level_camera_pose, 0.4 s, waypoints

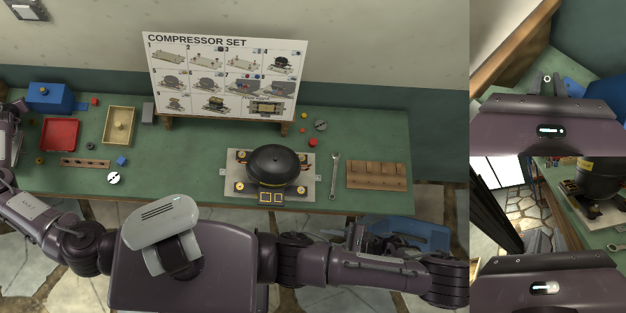R 273 1278 171, -88 40 23, 26 0 97, 24. L -775 1323 640, -31 75 59, 89 0 46, 21. Base. Camera 1339, 0 95 32, 100 0 0
R568820293412540523526500597024 L306831410469575559589500546021 B500500500

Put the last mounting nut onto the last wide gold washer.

L306832410470575558589500546020
